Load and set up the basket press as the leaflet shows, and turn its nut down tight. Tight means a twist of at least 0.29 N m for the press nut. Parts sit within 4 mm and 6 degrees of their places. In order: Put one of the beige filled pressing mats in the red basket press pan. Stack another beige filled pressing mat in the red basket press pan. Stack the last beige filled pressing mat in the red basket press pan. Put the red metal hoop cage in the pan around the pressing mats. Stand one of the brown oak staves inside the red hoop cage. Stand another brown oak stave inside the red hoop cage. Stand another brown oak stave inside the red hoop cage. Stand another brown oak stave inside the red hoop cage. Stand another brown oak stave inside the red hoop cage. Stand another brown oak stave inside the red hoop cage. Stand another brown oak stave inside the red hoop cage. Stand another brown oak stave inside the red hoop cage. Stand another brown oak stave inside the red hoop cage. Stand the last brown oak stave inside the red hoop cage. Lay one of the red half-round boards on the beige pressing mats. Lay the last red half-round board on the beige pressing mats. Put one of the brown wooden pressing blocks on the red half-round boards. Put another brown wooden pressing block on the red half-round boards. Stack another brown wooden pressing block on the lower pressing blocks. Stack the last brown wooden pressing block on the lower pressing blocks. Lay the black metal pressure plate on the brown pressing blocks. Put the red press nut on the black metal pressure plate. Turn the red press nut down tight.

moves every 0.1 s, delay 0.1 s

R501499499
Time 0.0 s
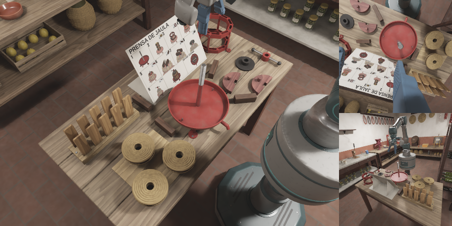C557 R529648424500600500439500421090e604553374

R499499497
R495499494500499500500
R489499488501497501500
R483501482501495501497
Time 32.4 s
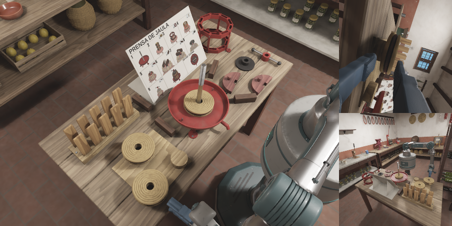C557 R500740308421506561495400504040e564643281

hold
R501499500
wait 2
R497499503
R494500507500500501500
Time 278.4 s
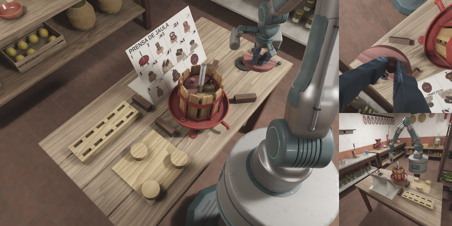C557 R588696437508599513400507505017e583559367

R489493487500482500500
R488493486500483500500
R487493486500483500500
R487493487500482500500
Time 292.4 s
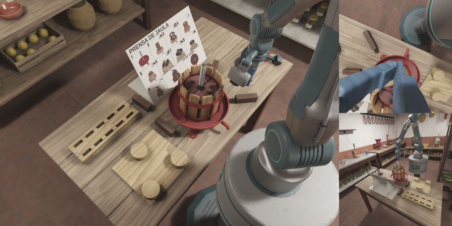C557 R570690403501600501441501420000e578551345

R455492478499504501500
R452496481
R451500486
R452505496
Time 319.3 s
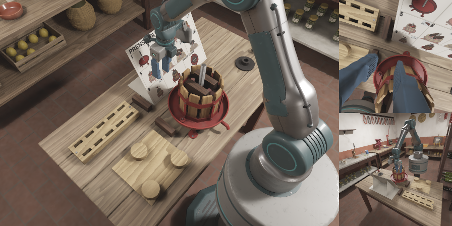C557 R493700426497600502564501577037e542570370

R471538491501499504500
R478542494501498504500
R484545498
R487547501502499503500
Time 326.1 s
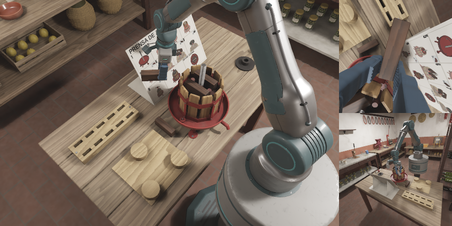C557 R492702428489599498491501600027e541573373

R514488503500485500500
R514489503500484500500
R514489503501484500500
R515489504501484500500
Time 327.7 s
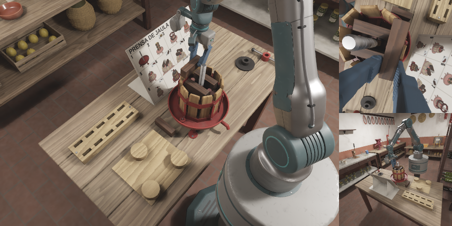C557 R525693434493599492425500566027e558566373

R509505494
R506504493
R504502494
hold
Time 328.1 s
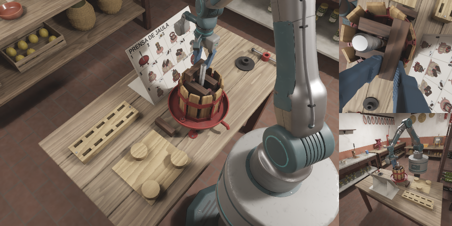C557 R529696432493599492425500566027e560566373

hold
hold
R500499498500499500500
hold
R500503497
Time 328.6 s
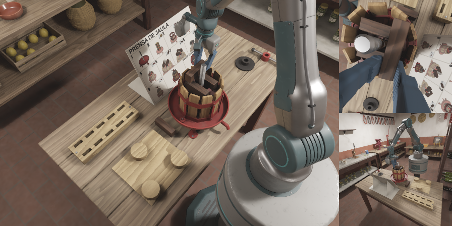C557 R529696432493599492424500566027e560566373

R501506496
R501507496
R500505497
R500504498
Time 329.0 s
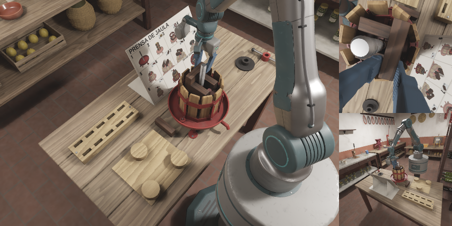C557 R529699431493599492424500566027e559567374

R500502499
R500501499
hold
hold
R500501499501500501515
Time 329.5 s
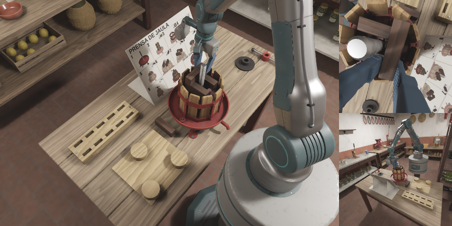C557 R529700431493599492424501566027e559567375

R500501499501500501504
hold
R500499498
hold
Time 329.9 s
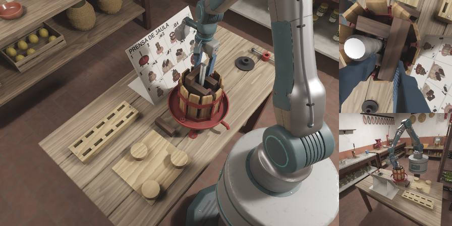C557 R529701431493599492424500566033e559567375

hold
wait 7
R500494499
R501490500
R501485502
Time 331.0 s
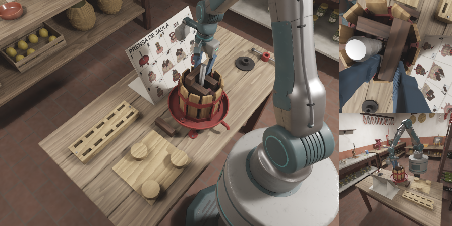C557 R529700431493599492424499566031e559567375

R500482503
R495480507
R488480509500500500506
R475484505499499500500
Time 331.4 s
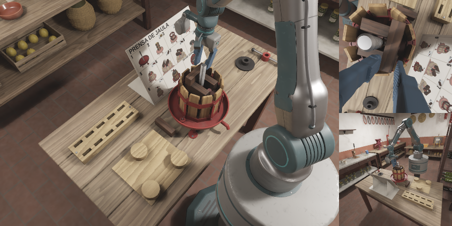C557 R529693433493599492424499566031e560565372

R465490497499496500500
R464497491500490500500
R470501487499484501500
R476503487498482502500
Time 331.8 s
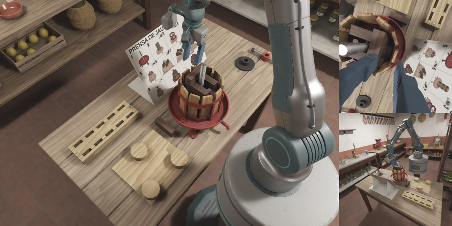C557 R516689433494599491420500560037e555566372

R480504488498482502500
R482505488499482501500
R483506488499482501500
R484506489498483501500
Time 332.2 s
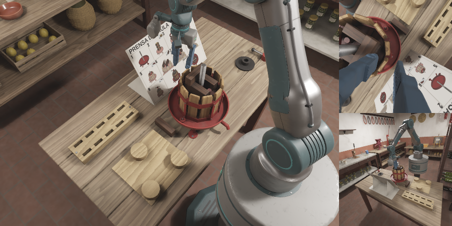C557 R507691428495599487407500536037e549569372

R485506489498483501500
R487506488498482501500
R487506488498482501500
R488507488498483500500
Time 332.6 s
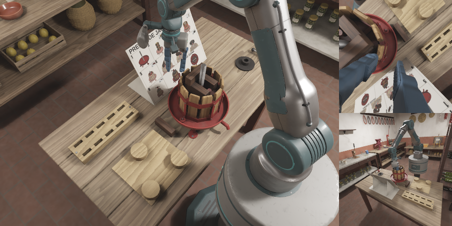C557 R500695424498599483401500511037e544571373

R488508489498483500500
R489509489498482500500
R490509489499482500500
R491511488499482500500
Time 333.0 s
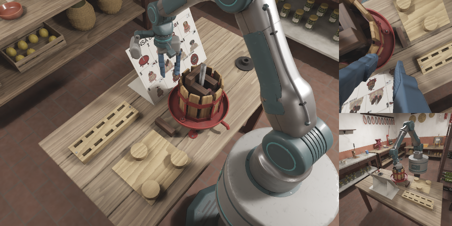C557 R495698420503598481401500484037e539575374

R491511488498482500500
R491512488498483499500
R491513489498483499500
R490514488499482500500
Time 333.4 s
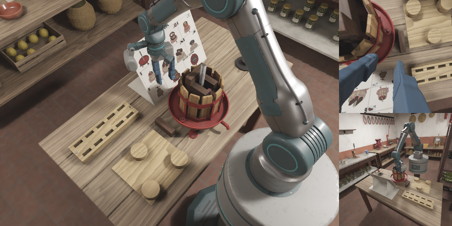C557 R491704415509598480409500459037e533578374

R490516487499482500500
R490518486499482499500
R491522485499483499500
R490529483499488499500
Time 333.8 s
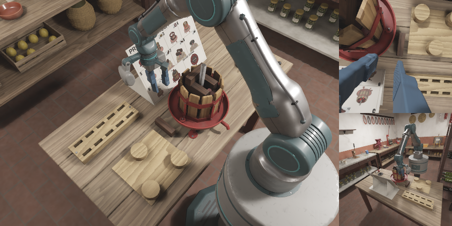C557 R487711410516597481423500436037e526583373

R491537481499493499500
R494541482
R497540484500499501500
R501535488
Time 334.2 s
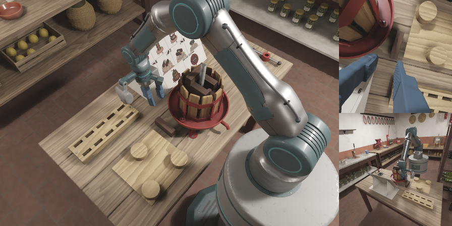C557 R483726403520596482432500427037e518592374

R503530491
R503523494
R503518495
R502513497
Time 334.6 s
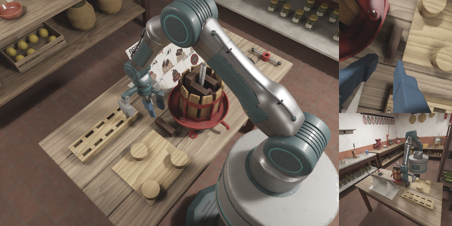C557 R483740399519596482432500427037e513599376

R502509498
hold
hold
R501499500
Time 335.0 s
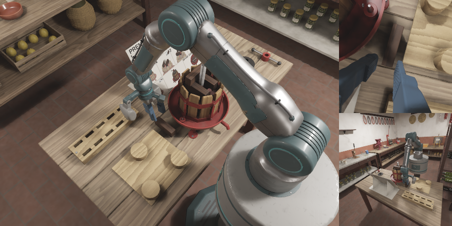C557 R484744398519597482432500427037e512602377

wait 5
R501499500
hold
hold
hold
R501501499
R502505498
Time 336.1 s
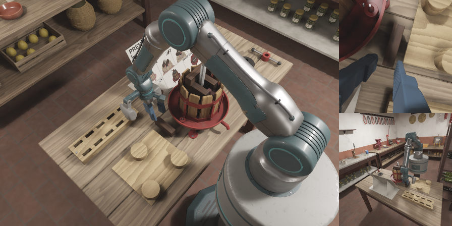C557 R484745398519597482432500427037e512602377

R503510497
R504514496
R504516496
R503516496
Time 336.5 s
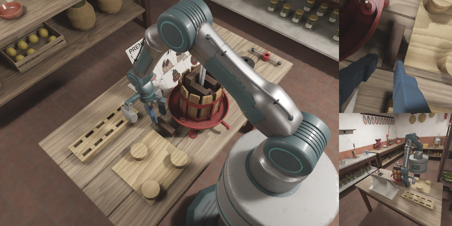C557 R485749398519597482432500427037e511605378

R503512497
R503508499
R503505499
R502503499
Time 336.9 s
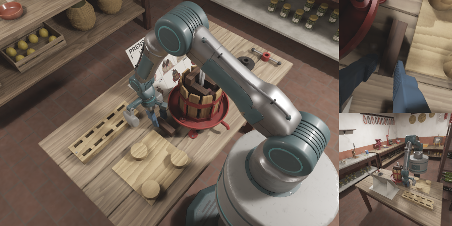C557 R486755397519597482432500427037e509609379

R502501499
hold
hold
hold
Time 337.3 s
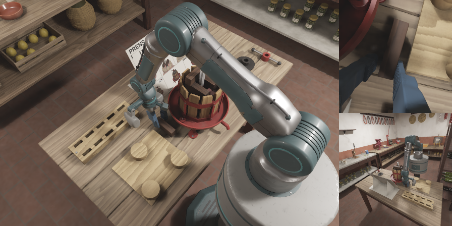C557 R486756397519597482432500427037e509610379

R500499499500500500463
R501499499
hold
hold
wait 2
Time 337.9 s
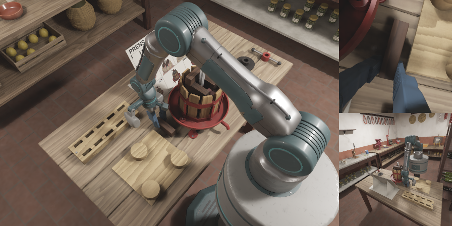C557 R487756396519597482432500427027e509610379

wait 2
R501495500
R501492500
R500488499
R500486499
R500482499
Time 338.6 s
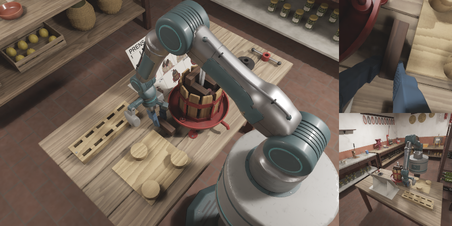C557 R487754397519597482432500427027e510607379

R500478499
R499472498
R500470498
R501479499
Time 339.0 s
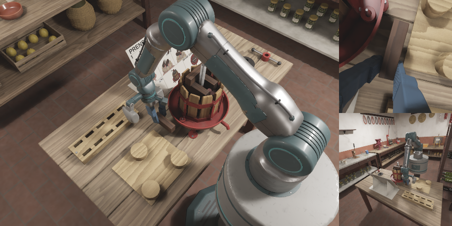C557 R486745396519597482432500427027e513601376

hold
hold
R500499499
hold
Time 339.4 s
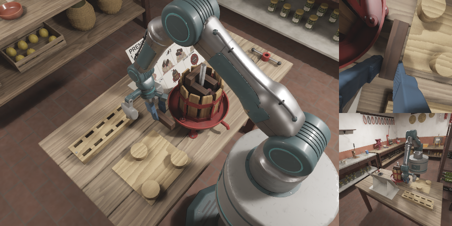C557 R486740396519597482432500427027e514597375

R501498499
R502489499
R503471499
R505456498
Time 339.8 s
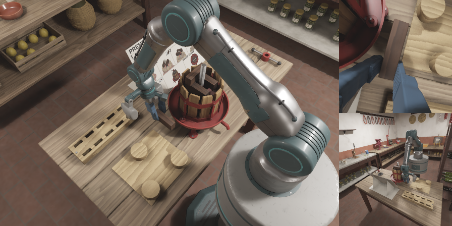C557 R486739396519597482432500427027e515596374

R507451497
R510452497500501499500
R513454497500503499500
R515460497499506499500
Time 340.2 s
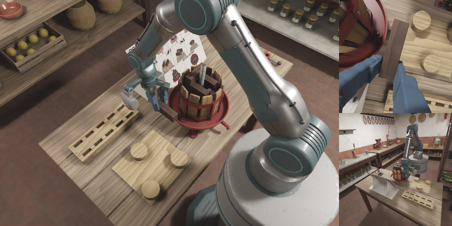C557 R489719395518597483432500427027e523582368

R516469497499511499500
R515477498499515499500
R513481499500516500500
R513483499500515500500
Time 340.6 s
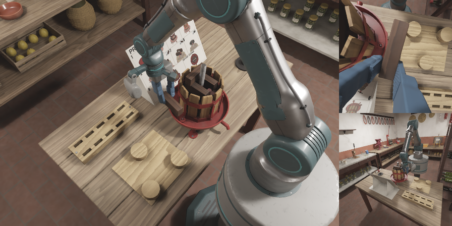C557 R495706394516597479421500438027e532573365

R513485499500515500500
R513486499500516500500
R513487500500516500500
R514488500500515499500
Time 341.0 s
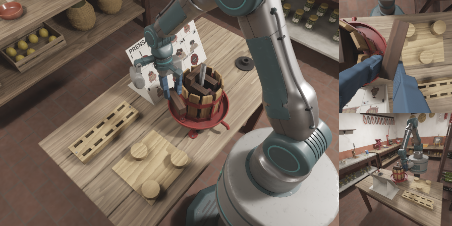C557 R500700394510597477409500458027e539568363

R513489500500515499500
R513490499500515500500
R514490500500515500500
R514491501500515500500
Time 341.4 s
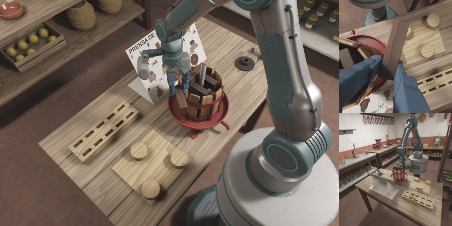C557 R506695395505597475402500480027e545564361

R514492501500516500500
R513492501500516500500
R514492501500515499500
R514493502500515499500
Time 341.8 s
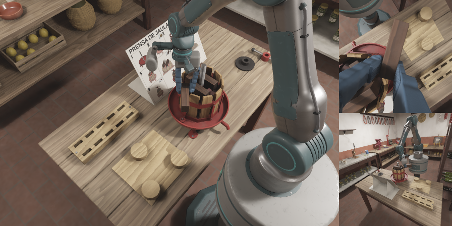C557 R511692396499597474400500503027e552561360

R515495503500515500500
R516495504500515500500
R516495503500515500500
R516495503500516500500
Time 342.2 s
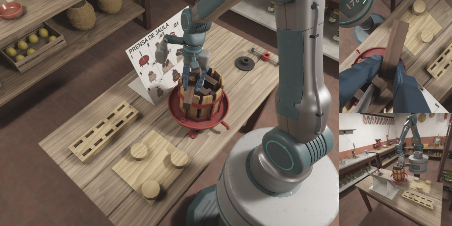C557 R518690397493597475403500526027e557558358

R516496503500516500500
R517496504500515499500
R519496506500515499500
R522498508500515500500
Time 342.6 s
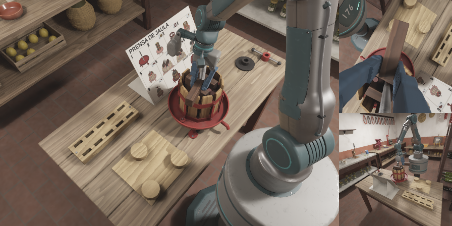C557 R524689400487597477412500548027e562557357

R526499511500515500500
R530501515500511499500
R534504520501505499500
R531507523
